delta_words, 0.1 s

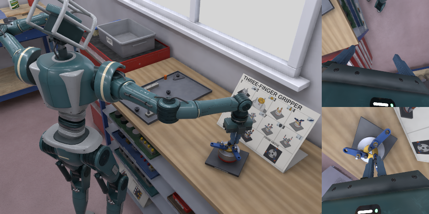R 316 895 944, 0 100 -1, 98 1 18, 11. L -552 736 1522, 0 100 0, -100 0 -7, 110. Base. Camera 1023, -1 60 80, 100 1 0

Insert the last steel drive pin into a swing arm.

R left 1 down 3 close 11 L right 0 B500500500
